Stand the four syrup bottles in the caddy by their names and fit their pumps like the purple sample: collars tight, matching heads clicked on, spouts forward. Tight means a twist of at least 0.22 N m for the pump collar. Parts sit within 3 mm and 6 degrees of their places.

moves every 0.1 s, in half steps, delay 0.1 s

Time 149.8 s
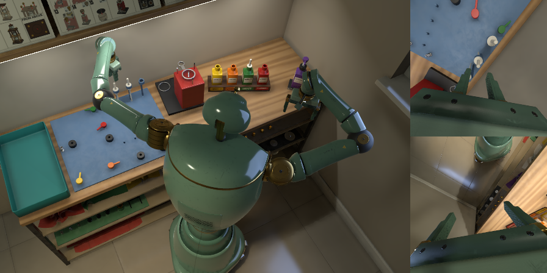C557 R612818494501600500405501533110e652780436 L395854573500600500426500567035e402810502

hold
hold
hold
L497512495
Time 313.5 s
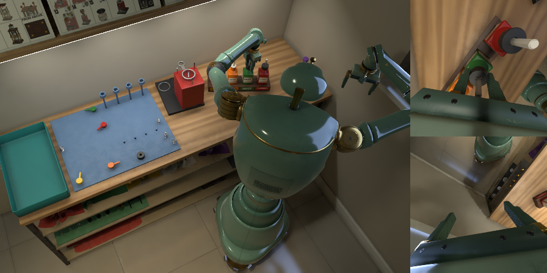C557 R685818531501600500406501533110e724780473 L574873617499600500545500411038e525829566

hold
hold
L498500498500508500500
L498500498500514500500
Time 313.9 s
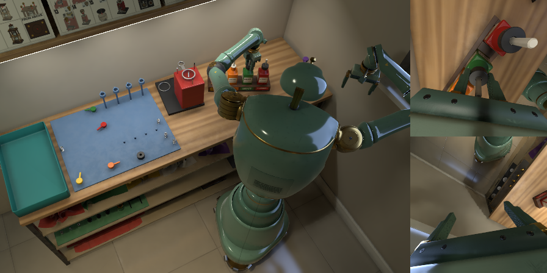C557 R685818531501600500406501533110e724780473 L574873617499600500541500409038e525829566

L500500500500514500500
L500500500500512500500
hold
hold
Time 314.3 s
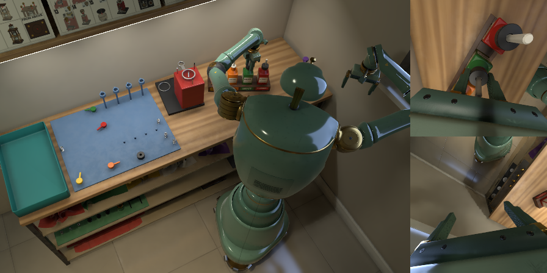C557 R685818531501600500406501533110e724780473 L574873617499600499537500407038e525830566

L498500500500504500515
hold
hold
L500498498
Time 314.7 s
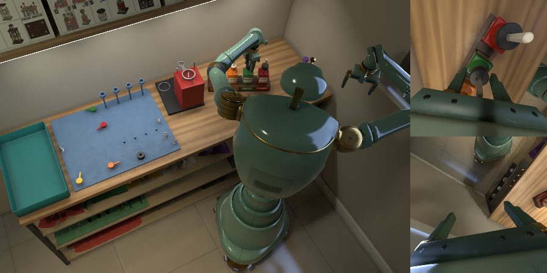C557 R685818531501600500406501533110e724780473 L574873617499600499536500407053e525830566

hold
hold
hold
L500478500
L500456500
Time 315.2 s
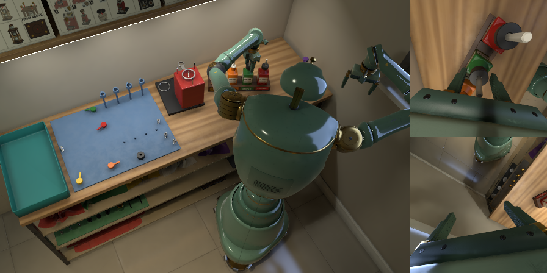C557 R685818531501600500406501533110e724780473 L574871617499600499535500406053e525829566

L498436500
L497422495500496500505
L482418480500482500500
L460428459500466500500
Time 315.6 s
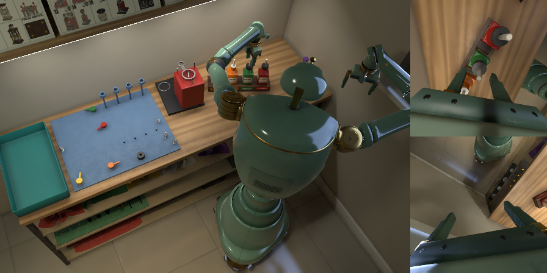C557 R685818531501600500406501533110e724780473 L573856615500600500541500409058e521819568

L436460435500448500500
L420492417498434500500
L413506409498426500500
L415508410496422499505
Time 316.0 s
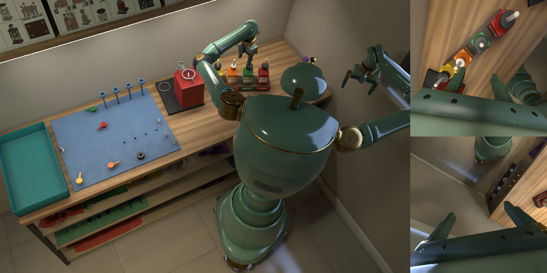C557 R685818531501600500406501533110e724780473 L559851601500600501573501432058e498813560

L415508410496422499500
L415506410496424501500
L417506410498432502500
L422506416498440500500
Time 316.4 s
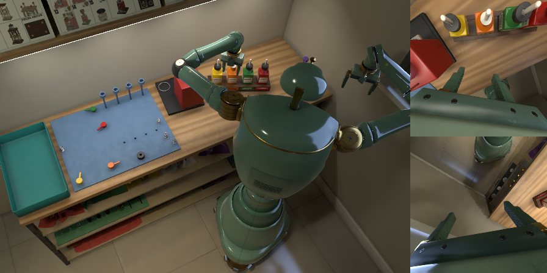C557 R685818531501600500406501533110e724780473 L538852580500600501599500489063e477807543

L435506431498454500500
L453504451498470500500
L475502472498484502503
L492502490
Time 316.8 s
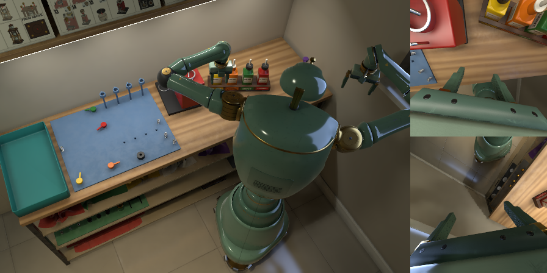C557 R685818531501600500406501533110e724780473 L528853568500600501599500514066e468803529

L498502500498500500494
hold
hold
hold
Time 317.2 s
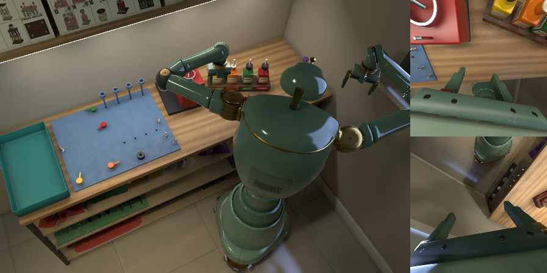C557 R685818531501600500406501533110e724780473 L528853568500600500599500514060e468803528

hold
B499501500
B495505500
B489511500
B483516500
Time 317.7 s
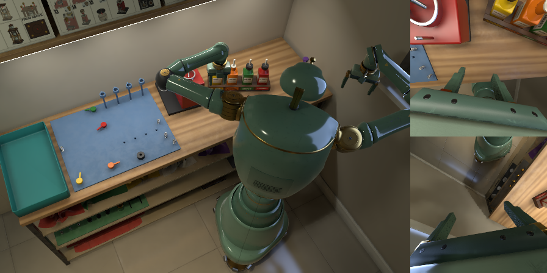C557 R683819531501600500406501533110e721780471 L526854567500600500599500514060e465804527

B478521500
B474525499
B470528499
B468530500
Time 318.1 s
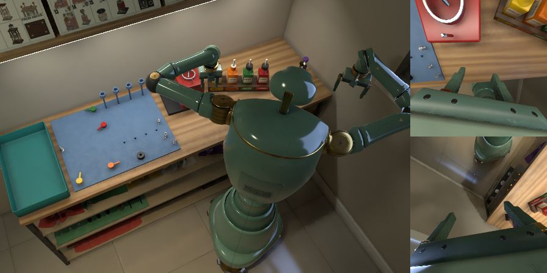C557 R668818523501600500406501533110e707780464 L511854560500600500599500514060e451803520

B467531500
B467531499
B467531499
B469529500
